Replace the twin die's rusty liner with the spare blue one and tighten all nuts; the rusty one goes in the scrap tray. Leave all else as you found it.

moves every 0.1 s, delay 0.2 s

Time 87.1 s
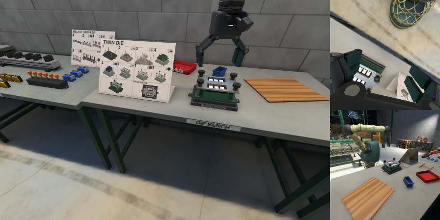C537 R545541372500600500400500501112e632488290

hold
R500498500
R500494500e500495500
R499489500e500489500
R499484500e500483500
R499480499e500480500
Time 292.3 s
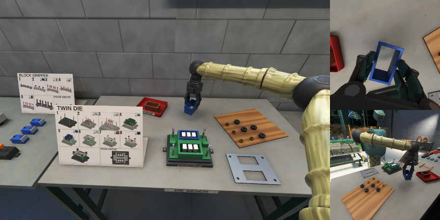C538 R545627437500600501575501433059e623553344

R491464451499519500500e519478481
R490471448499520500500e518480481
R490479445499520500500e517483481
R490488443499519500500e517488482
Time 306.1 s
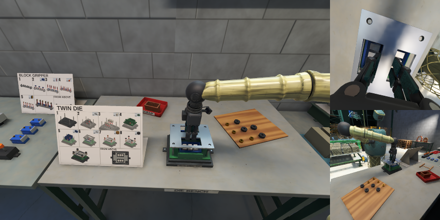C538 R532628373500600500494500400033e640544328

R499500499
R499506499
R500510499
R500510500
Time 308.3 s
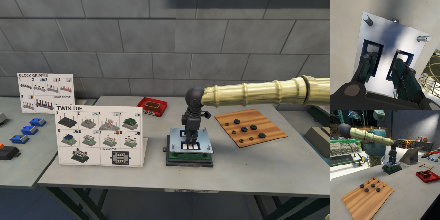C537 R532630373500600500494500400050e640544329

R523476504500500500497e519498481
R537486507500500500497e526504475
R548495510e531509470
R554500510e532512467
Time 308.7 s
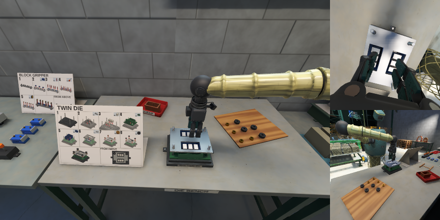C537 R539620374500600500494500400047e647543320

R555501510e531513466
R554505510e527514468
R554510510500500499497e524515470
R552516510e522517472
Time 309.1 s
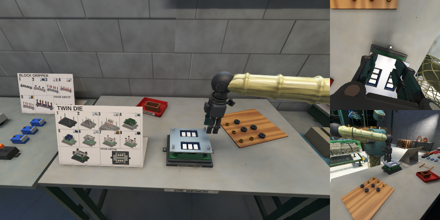C537 R562620378499600500494500400047e660548306

R550523509
R547528509
R545531509500500500497
R543531508
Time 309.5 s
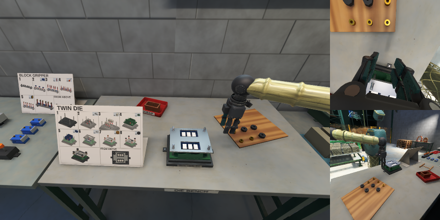C537 R587629382500600500494500400044e668555295

R541530507e510515484
R533524506501500499500e507514489
R524518504
R515510503
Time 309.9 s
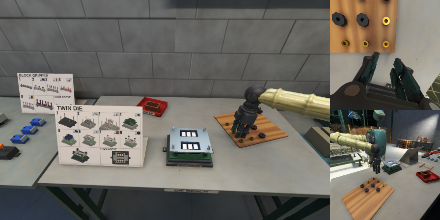C537 R605642385499600499494499400041e672562288

R508506501
R504503501
hold
hold
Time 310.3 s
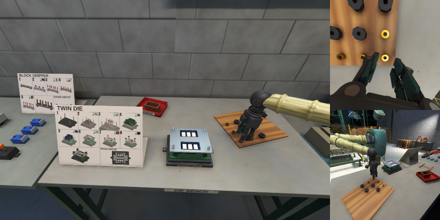C537 R610646386500600500494500400041e673563287

hold
hold
hold
R500500500
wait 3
R500504500500500500497
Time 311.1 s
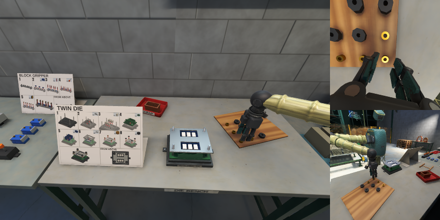C537 R610646386500600500494500400041e673563287

R500510500500500500495
R500517500
R500520500
R500517499
R500512499
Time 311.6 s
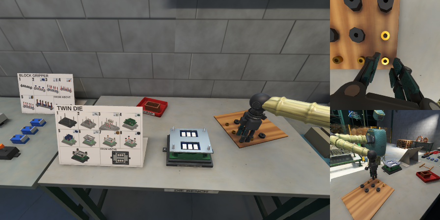C537 R610653386500600500494500400036e672565288

R499506499
hold
R499499500
R500499500500500500476
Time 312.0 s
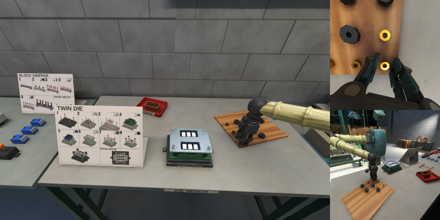C537 R610656386500600500494500400036e672565288

hold
hold
hold
hold
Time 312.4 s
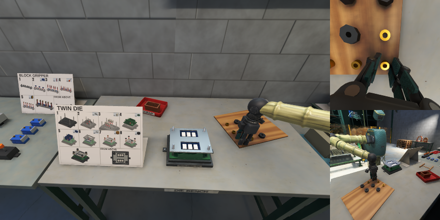C537 R611656386500600500494500400017e672565288

hold
R499492500500500500494
R498483500e502500496
R495472499
R490466496
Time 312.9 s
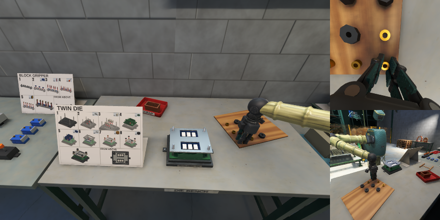C538 R610653386500600500494500400017e672565287

R476464493
R462466490
R454468488
R451469488e489487518
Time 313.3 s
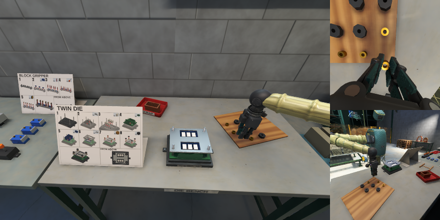C537 R603640384500600500494500400017e671560288

R450470487e487485520
R450472486e486484521
R448474486e483483524
R446480486e480482527
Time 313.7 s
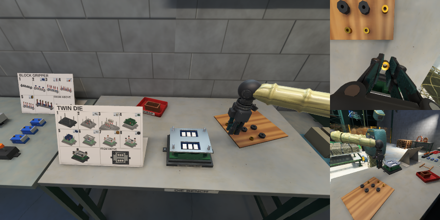C537 R580625378500600500494500400017e666553296

R444487486e476482530
R443493485e474484532
R442498484e471486534
R442500484e468487535
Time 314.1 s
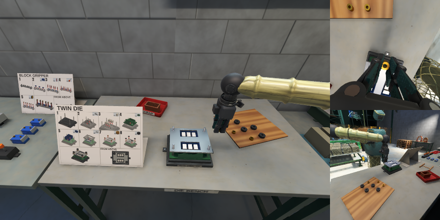C537 R556619373500600500494500400017e657546309

R442502485e465488535
R442502485e462488535
R443501485e458490535
R445501485e459490532
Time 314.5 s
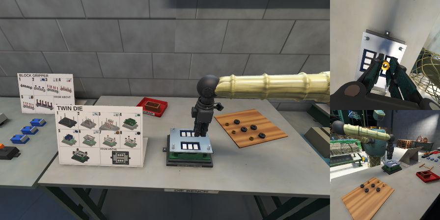C537 R535619367501600500494500400017e642540325

R454501488e464492526
R466501491e472495519
R478501494e482497512
R487501497e489499507
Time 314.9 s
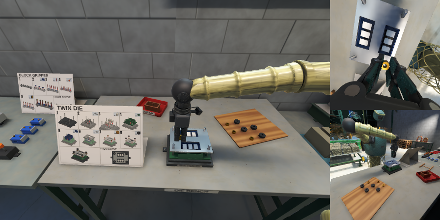C537 R512620361501600500494500400017e626536337

R493500499e495500503
R496500499e496501502
hold
hold
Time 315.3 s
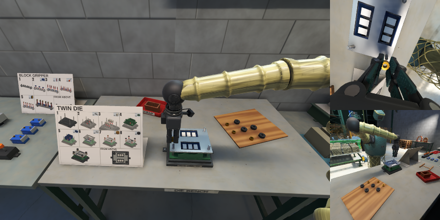C537 R508620361500600500494500400017e623536339

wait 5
R500500500
hold
hold
hold
R502504499
R505509499
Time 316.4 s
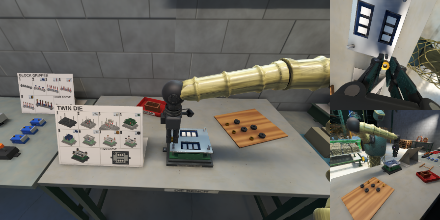C537 R508620361500600500494500400017e623536339

R505512499
R504511499
R502509499
R501508499
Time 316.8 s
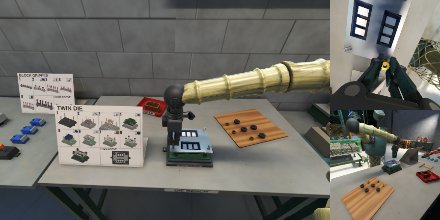C537 R510625360500600500494500400017e624538339

R500507499e500506502
R500505500
R500503500
hold
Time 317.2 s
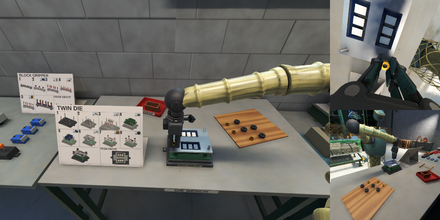C537 R510628360500600500494500400017e624539339

hold
hold
R499505500
R499510500
R500513500
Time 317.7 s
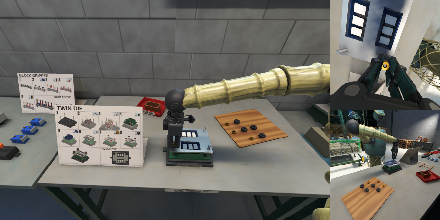C537 R510629360500600500494500400017e624540340

R500511500
R500507499
R500502500500500500519
hold
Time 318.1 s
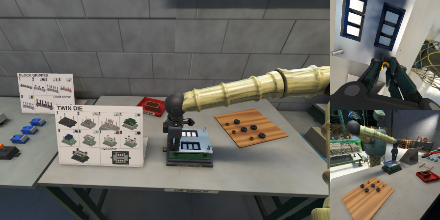C537 R510633360500600500494500400017e624541340

hold
hold
hold
hold
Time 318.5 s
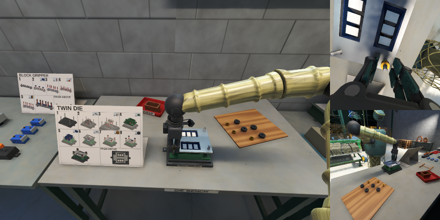C537 R511633360500600500494500400036e624541340

R499493500e501500499
R500485500e502496497
R502476500e503490494
R505470502e507486490
R514474507e515491486
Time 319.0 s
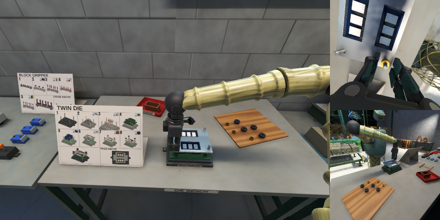C537 R511626360500600500494500400036e625540339

R525483512e522498483
R537492518e529504479
R546497522e534509475
R550500523e535512473
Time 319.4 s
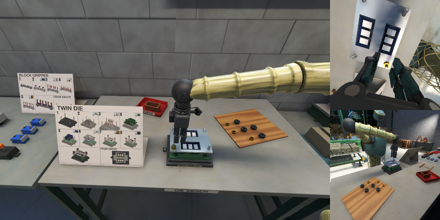C537 R521620365499600500494500400036e634538331

R550500523e532511473
R550500524e529510474
R550500524e526511475
R550500524e524511476
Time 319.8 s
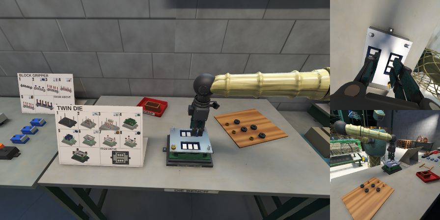C537 R546620376499600500494499400036e648543319

R551501524501500499503e521510477
R550504524e518511480
R549509524e515512483
R547516524e513513486
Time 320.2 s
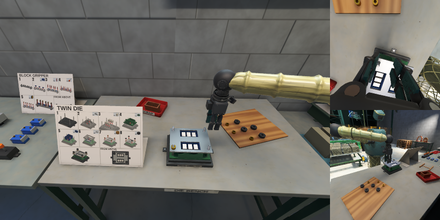C537 R568621386499600500494500400039e658548309

R545523522e511513488
R543529521e509515491
R541531520e507516494
R540532519e506514495
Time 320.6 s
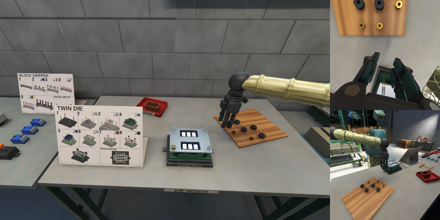C537 R588631395499600500494500400039e662554304

R537530518e504512497
R530524515e502510499
R522517511e501508500
R513511507
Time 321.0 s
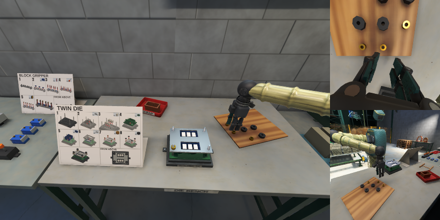C537 R602642401499600499494499400039e664559302

R507506504
R503503502
R501501501
R500500500
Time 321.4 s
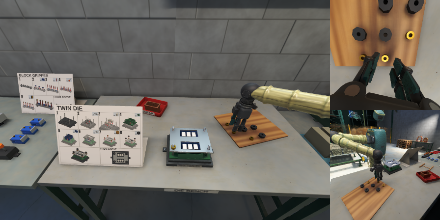C537 R606646403500600500494500400039e665561302

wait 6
R499499500
hold
hold
R499504500
R499510500500500500497
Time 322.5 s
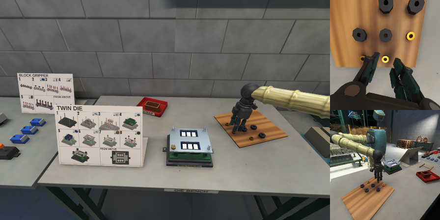C537 R606646403500600500494500400039e665561302

R500517500
R500520499
R500518499
R500512499
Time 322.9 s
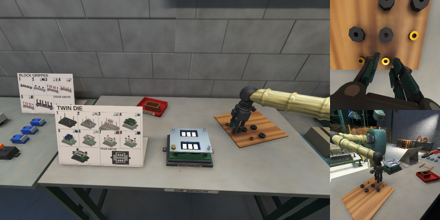C537 R606653403500600500494500400036e664562303

R499505500
R499501500
hold
R500499499500500500476
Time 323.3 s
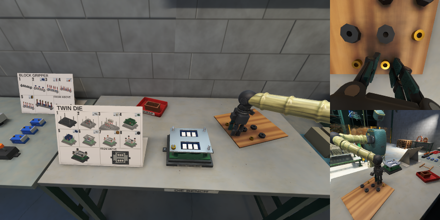C537 R606656403500600500494500400036e664563304

hold
hold
R499500500
hold
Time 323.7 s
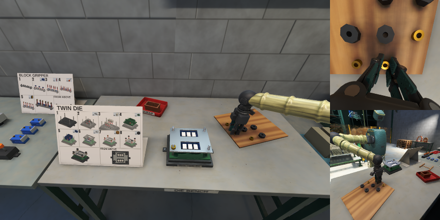C537 R606656403500600500494500400017e664563304

R499500500500500500494
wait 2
R499493500e502501497
R499485500e502500497
R497475499
R493467497
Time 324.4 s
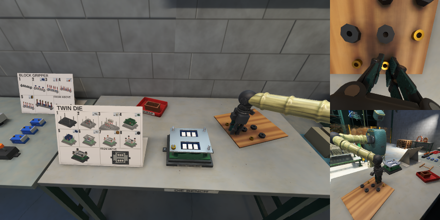C538 R606654403500600500494500400017e664563303

R482464494
R470466491
R461468488e492488509
R458468487e492488509
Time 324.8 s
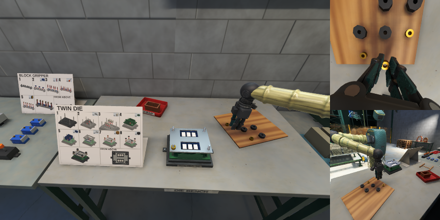C537 R601641401500600501494501400017e664558303

R457469486e490486511
R456469486e488485513
R454475486e486485515
R451480485e483485518
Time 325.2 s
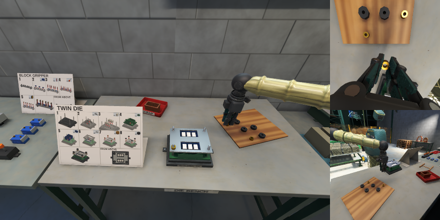C537 R583627396500600501494501400017e660552307

R451487485e481487520
R454494485e481490520
R463499488e484494517
R474501492e488498513
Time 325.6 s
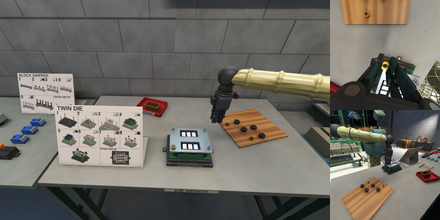C537 R563620390500600500494500400017e653546315

R484501495
R490501497
R494500498
R497500499
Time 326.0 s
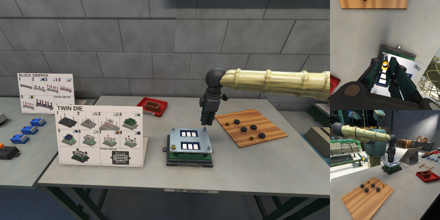C537 R553620387500600500494500400017e649545319

hold
hold
hold
hold
hold
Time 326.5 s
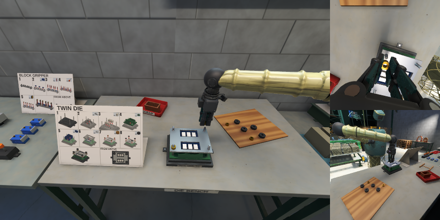C537 R552620387500600500494500400017e649545319

R502504499
R504509498
R505511498
R504511498
R501510499
R500508500
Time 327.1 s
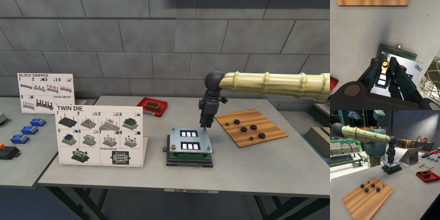C537 R553624386500600500494500400017e650546318

R499506500
R499505499
hold
hold
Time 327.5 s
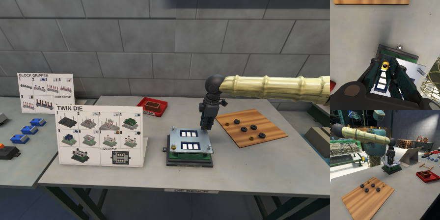C537 R554627386500600500494500400017e650547319

R500500500
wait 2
R499499500
R499502500
R499507500e500506502
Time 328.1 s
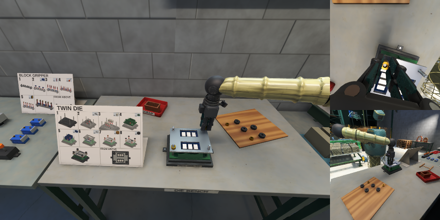C537 R554628386500600500494500400017e650547319

R500511500e499508503
R500513500e500506502
R500509499e500504501
R499504499
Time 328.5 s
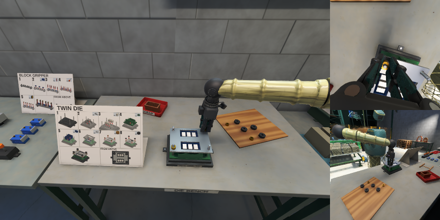C537 R554632386500600500494500400017e650550319

R499500499500500500519
R499500500
hold
hold
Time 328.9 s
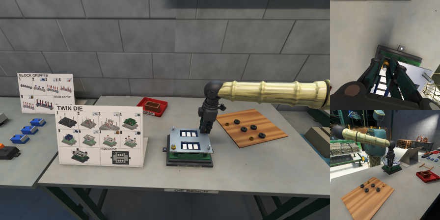C537 R554633386500600500494500400036e650550320

hold
hold
R500492500
R500484500
R501475501
